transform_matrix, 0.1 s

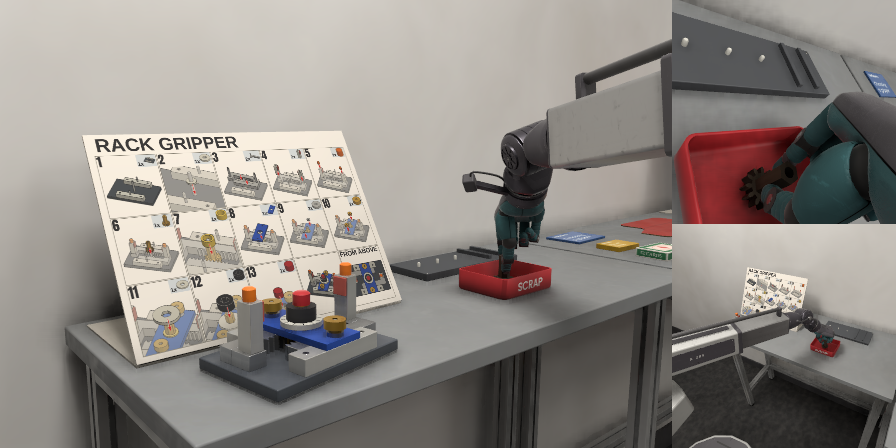R 697 -425 43, 2 -2 -100, 60 -80 3, 0, tips 17 37 121, 17 62 122, 7 33 70, -8 29 64, -17 31 56. Camera 165 490 280, 71 -69 -16, -70 -72 -1
matrix: 0.800 0.600 0.020 0.697 0.600 -0.800 -0.018 -0.425 0.006 0.026 -1.000 0.043; gripper: 0.000; thumb: 0.017 0.037 0.121; index: 0.017 0.062 0.122; middle: 0.007 0.033 0.070; ring: -0.008 0.029 0.064; little: -0.017 0.031 0.056

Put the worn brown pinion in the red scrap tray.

matrix: 0.799 0.600 0.024 0.697 0.601 -0.799 -0.021 -0.425 0.007 0.032 -0.999 0.039; thumb: 0.021 0.066 0.106; index: 0.021 0.033 0.110; middle: 0.007 0.033 0.069; ring: -0.008 0.029 0.063; little: -0.016 0.031 0.057
